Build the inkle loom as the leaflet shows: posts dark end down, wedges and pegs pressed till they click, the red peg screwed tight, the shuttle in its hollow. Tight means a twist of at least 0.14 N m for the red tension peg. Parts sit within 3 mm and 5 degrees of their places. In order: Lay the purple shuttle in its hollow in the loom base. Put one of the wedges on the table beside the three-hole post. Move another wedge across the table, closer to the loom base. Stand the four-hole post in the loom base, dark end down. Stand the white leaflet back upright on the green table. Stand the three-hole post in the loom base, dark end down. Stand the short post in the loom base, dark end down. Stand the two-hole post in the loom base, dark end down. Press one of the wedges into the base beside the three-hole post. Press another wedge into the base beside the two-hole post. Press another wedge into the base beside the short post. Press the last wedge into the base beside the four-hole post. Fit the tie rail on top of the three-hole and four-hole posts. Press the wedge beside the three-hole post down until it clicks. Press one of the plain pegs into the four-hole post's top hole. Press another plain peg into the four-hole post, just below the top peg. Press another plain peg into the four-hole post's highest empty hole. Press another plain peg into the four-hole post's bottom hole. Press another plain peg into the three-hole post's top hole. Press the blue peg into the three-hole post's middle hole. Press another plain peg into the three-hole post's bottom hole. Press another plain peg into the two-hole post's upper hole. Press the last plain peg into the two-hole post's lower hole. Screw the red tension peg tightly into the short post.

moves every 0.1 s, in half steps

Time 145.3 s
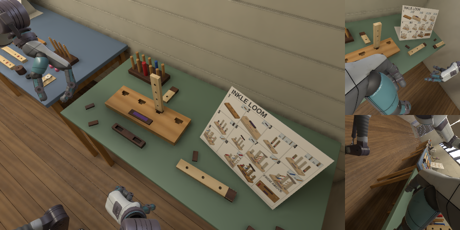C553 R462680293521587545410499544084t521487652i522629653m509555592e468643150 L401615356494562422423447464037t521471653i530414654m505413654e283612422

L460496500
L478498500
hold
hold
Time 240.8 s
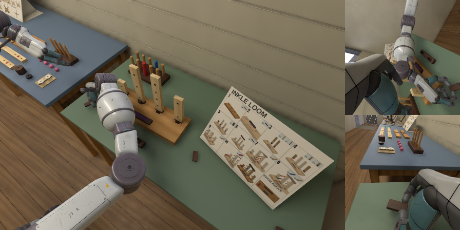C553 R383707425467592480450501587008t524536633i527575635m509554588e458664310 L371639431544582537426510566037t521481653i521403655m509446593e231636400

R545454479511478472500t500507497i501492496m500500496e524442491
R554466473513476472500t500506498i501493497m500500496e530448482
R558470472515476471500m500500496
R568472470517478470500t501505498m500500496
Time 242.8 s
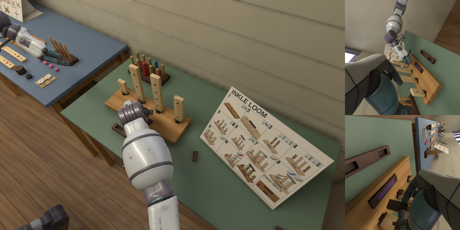C553 R464684394549566557416518551009t525536633i527575636m509556578e494649243 L371639431544582537426510566037t521481653i521403655m509446593e231636400

R606510452530496478500t501507497i501491495e505530393
R605514456529498481500t501506498i501493496e501530399
R601520462527500481500t501507498i501492496e496530414
R586528478520500486500t500506498
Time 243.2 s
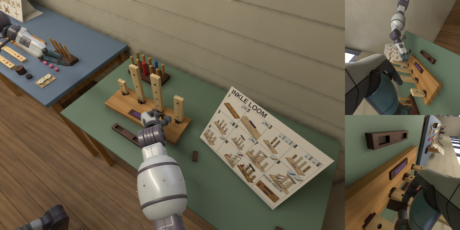C553 R487686385556544570418520553009t525536633i527575636m509556578e494654223 L371639431544582537426510566037t521481653i521403655m509446593e231637400

R567532496515500490500t500507497
R541532512t501509496i502490495
R523528517t501508497i502492496
R509514514t501509497i502490495
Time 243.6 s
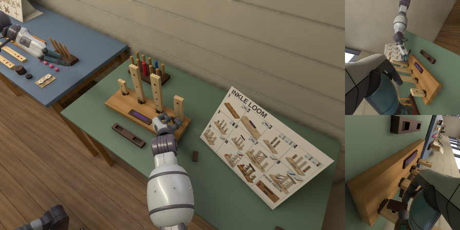C553 R497691386557536573418520554008t525536633i527575636m509556578e494658221 L371639431544582537426510566037t521481653i521403655m509446593e231636400

R504506505t500505498i501494497
hold
hold
R500500500502500499500
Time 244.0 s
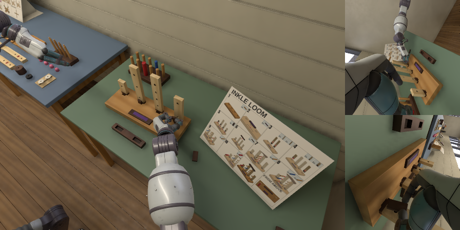C553 R498692386558536573419520555009t525536633i527575636m509556578e493658222 L371639431544582537426510566037t521481653i521403655m509446593e231636400

hold
hold
hold
R501500502
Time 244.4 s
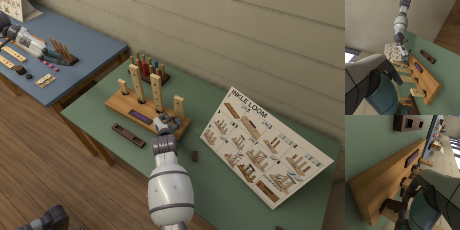C553 R498692386558535573419520555009t525536633i527575636m509556578e493658222 L371639431544582537426510566037t521481653i521403655m509446593e231636400

R504502505501500502500
R505504509
R508506510501498502500
R505506509
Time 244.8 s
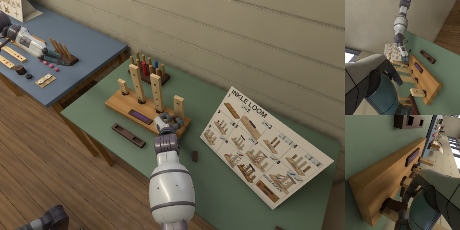C553 R499693388557536574418518554009t525536633i527575636m509556578e493658223 L371639431544582537426510566037t521481653i521403655m509446593e231636400

R505508509
R502510506
R504512505
R503512503
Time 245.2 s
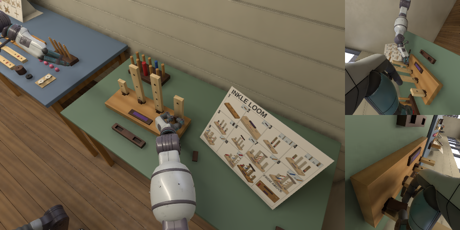C553 R500695389557536574418518554009t525536633i527575636m509556578e493659224 L371639431544582537426510566037t521481653i521403655m509446593e231636400

R501510502
R498508501501500502500
R495504504500500504500
R497504503500500511500
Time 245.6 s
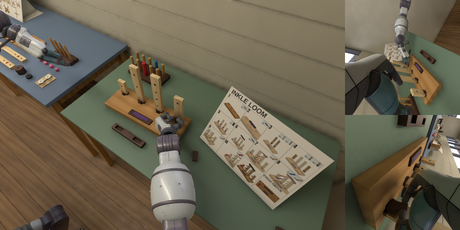C553 R499696390556537574418517554008t524536633i527575636m509556578e493659225 L371639431544582537426510566037t521481653i521403655m509446593e231636400

R503506501503500520500t502506498i502492496
R509506496507502523500t501505499i501493497e500502494
R511508494508502521500t501506498i501493496e498508490
R509506495507500519500t501505498
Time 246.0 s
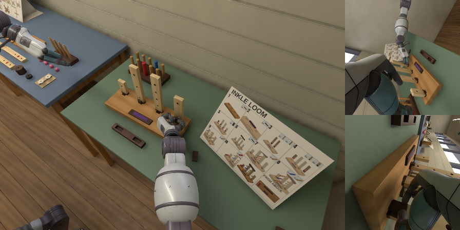C553 R501698389551542575417503555009t524536633i527575635m509556578e493660224 L371639431544582537426510566037t521481653i521403655m509446593e231636400

R505508496506500515500
R503512497
R502510499
hold
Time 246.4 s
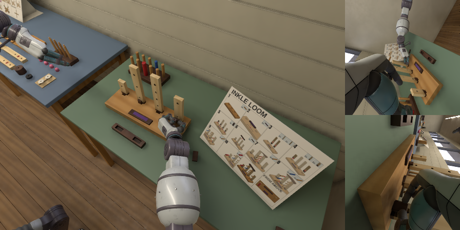C553 R501700389549543576417497555009t525536633i527575635m509556578e492663223 L371639431544582537426510566037t521481653i521403655m509446593e231636400

hold
hold
R499502498t500506498
R499506498
R499508498t500507498
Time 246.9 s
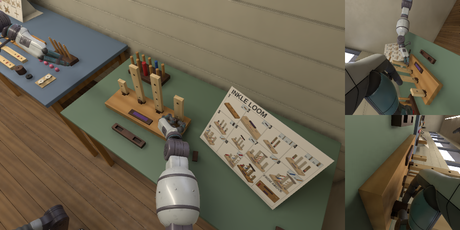C553 R501700389549543576417497555009t525536633i527575635m509556578e492664223 L371639431544582537426510566037t521481653i521403655m509446593e231636400

R500510500t501508497i502491495
R502510499t502510496i502489494
R502512499t502512496i502488494
R502512499t502513495i502486493
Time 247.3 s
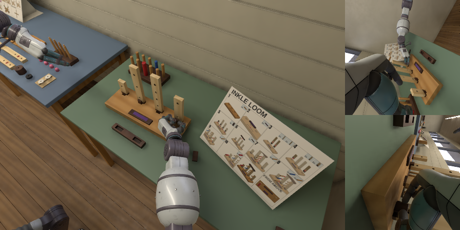C553 R501701389549543576417497555008t524537633i527575635m509556578e492665223 L371639431544582537426510566037t521481653i521403655m509446593e231636400

R502514499t503515494i503485492
R501514497i503484491
R499512498t503515493
R499512498
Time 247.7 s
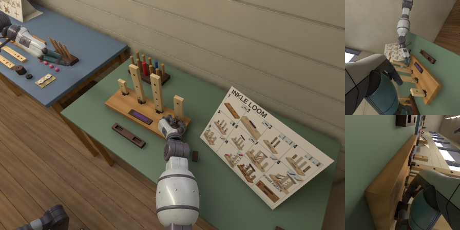C553 R501702389549543576417497556008t524537633i526575635m509556578e492665223 L371639431544582537426510566037t521481653i521403655m509446593e231636400

R501516497
hold
hold
R499510498
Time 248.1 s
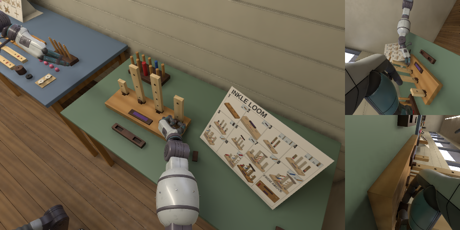C553 R501703389549543576417497555008t524537633i526575635m509556578e492666223 L371639431544582537426510566037t521481653i521403655m509446593e231636400

hold
hold
R501506497t503513495i503487493
R499502498t501505498i501495498e501496497
Rt500499500i500501500e501496497
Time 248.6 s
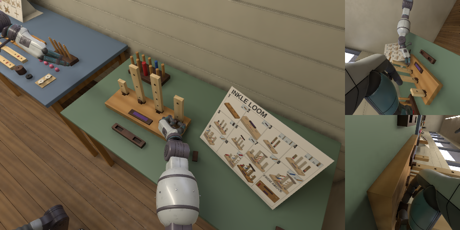C553 R501703389549543576417497556008t524537633i527575636m509556578e492666223 L371639431544582537426510566037t521481653i521403655m509446593e231636400

hold
Rt500498500
Rt500498500i500501500
Rt500497500i500503500
Rt500494500i499508500m500499503
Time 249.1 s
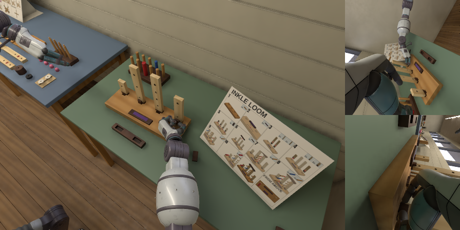C553 R501703389549543576417498555011t524535633i527577635m509556578e492666223 L371639431544582537426510566037t521481653i521403655m509446593e231636400

Rt500496500m500500507
Rt500498500m500500507
R498492494i499502500m500500507
R489480483t500497500i499505500m499500506
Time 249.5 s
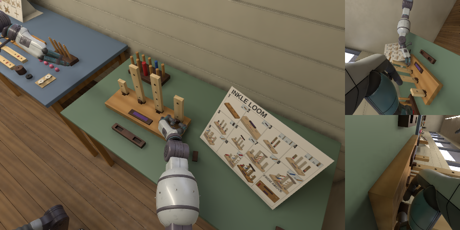C553 R501703389549543576417497555018t524531633i526584635m509556585e492666223 L371639431544582537426510566037t521481653i521403655m509446593e231636400

R482468475497502503500t500496500m499499506e507462474
R475464473492506514500m500499505e509450479
R476464481488508524500e509450490
R477476489482512530500e507462506
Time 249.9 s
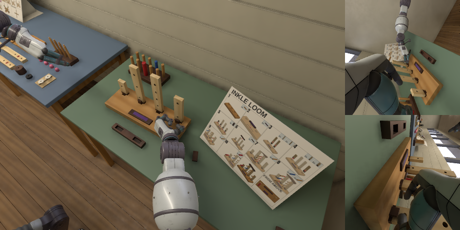C553 R497697384548550572419493558024t524527633i525589636m509554593e494657219 L371639431544582537426510566037t521481653i521403655m509446593e231636400

R482486498480514533500e506472515
R484492504480514533500e505478524
R488494502481514535500e504480522
R491490499483516534500
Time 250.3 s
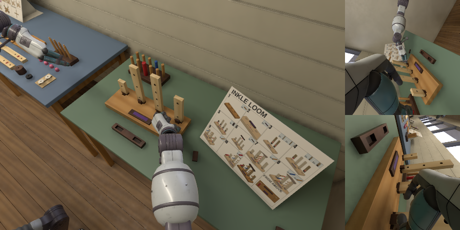C553 R493695383540569560428484567024t524527633i525589636m509554593e494652222 L371639431544582537426510566037t521481653i521403655m509446593e231637400

R493494492485518533500
R495492487487520533500
R499492481489522532500
R502492476492524531500
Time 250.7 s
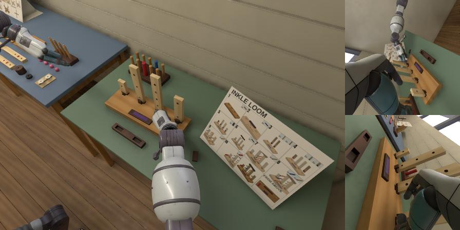C553 R492694380530582548443476578024t524527633i525589636m509554593e495650223 L371639431544582537426510566037t521481653i521403655m509446593e231636400

R504494471494526530500
R506492466496528529500
R507492463498530529500
R510492458499532526500e497490452
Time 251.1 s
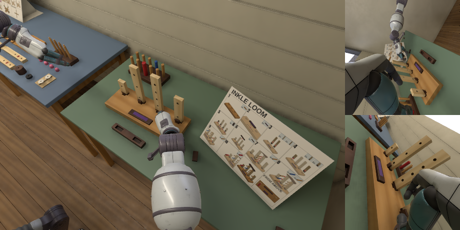C553 R492693373521589540465469588024t524527633i525589636m509554593e495649217 L371639431544582537426510566037t521481653i521403655m509446593e231636400

R509492456501532525500
R513492455501532525500
R513492455503532525500
R513494455502534523500
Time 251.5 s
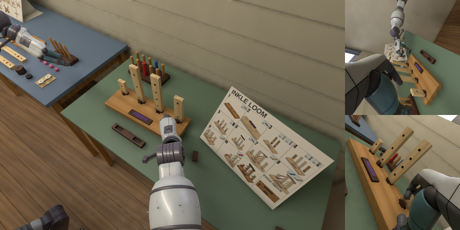C553 R494692364513592537491464593024t524527633i525589636m509554593e493648207 L371639431544582537426510566037t521481653i521403655m509446593e231637400

R513494455502534523500
R514494456504534522500
R515496456504534522500
R516498458506534521500
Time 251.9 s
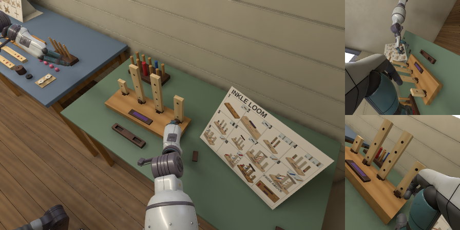C553 R497691355507593536519463591024t524527633i525589636m509554593e491651197 L371639431544582537426510566037t521481653i521403655m509446593e231637400

R515500460506534521500
R516502462506534521500
R515504465508534521500e487510466
R516506468510534520500
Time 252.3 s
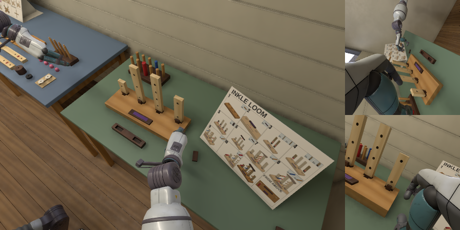C553 R500691348502592540545464581024t524527633i525589636m509554593e488654189 L371639431544582537426510566037t521481653i521403655m509446593e231637400

R515510473511534517500
R517514477511534517500
R516516481511536517500
R518518485513536517500
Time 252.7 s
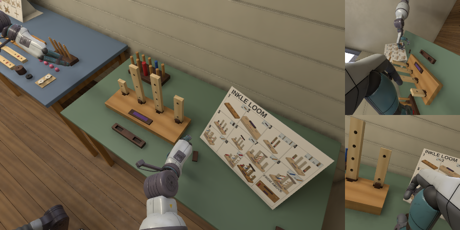C553 R503693343501589546568466565024t524527633i525589636m509554593e486659185 L371639431544582537426510566037t521481653i521403655m509446593e231636400

R517520489512536515500
R518520491512536515500
R519520495510536515500e499524513
R522520496510536515500
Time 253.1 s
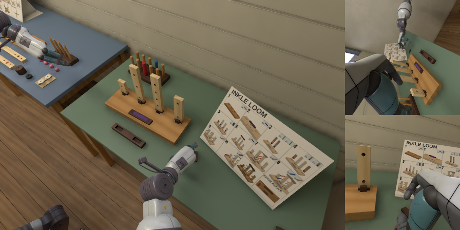C553 R507696341503585553585470543024t524527633i525589636m509554593e485665185 L371639431544582537426510566037t521481653i521403655m509446593e231636400

R523522498508536516500
R523522500506536517500
R525520504505536519500
R527520505505536519500
